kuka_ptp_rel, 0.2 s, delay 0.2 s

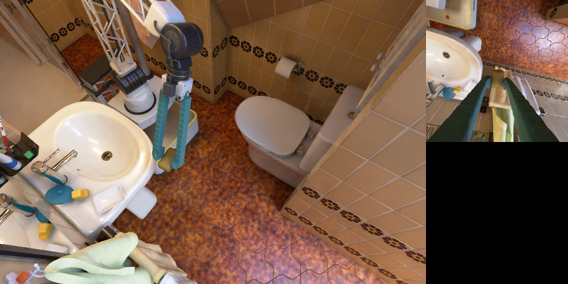R joints 10 4 105 -31 64 84, 678 -308 151, 7 -48 -87, 99 13 1, 52. Torso joints 105. Camera 1056 -505 952, -31 37 -88, 81 58 -3

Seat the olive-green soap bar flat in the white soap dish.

PTP_REL {A1 3.32, A2 0.77, A3 -0.37, A4 -0.01, A5 1.02, A6 3.07}
GRIP(40.4)
